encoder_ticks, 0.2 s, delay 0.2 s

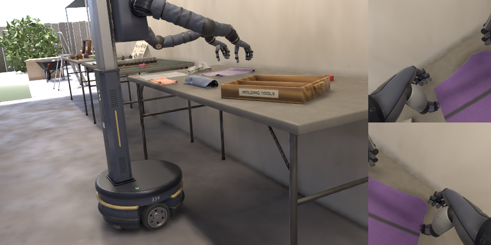R joints 63 21 -70 64 35 -53 50, 725 -116 888, 9 7 -99, 100 1 9, 57, tips 15 11 124, 21 83 126, 4 83 125, -12 83 122, -28 85 109. L joints 48 9 -37 65 14 -62 34, 722 100 890, 10 -7 -99, -99 -1 -10, 57, tips 15 -11 125, 21 -83 125, 4 -83 125, -13 -83 122, -28 -86 109. Torso joints 736. Base. Camera -622 -1959 1086, 43 87 -25, 89 -46 -8
2762,2290,1247,2778,2449,1444,2617,57,15,11,124,21,83,126,4,83,125,-12,83,122,-28,85,109,2594,2153,1624,2785,2209,1338,2431,57,15,-11,125,21,-83,125,4,-83,125,-13,-83,122,-28,-86,109,736,0,0,2048

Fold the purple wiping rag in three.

2717,2358,1227,2914,2445,1414,2644,57,15,10,124,21,83,126,4,83,125,-12,83,122,-28,85,109,2502,2170,1612,2933,2151,1241,2510,57,15,-11,125,21,-83,125,4,-83,125,-13,-83,122,-28,-86,109,737,0,0,2048
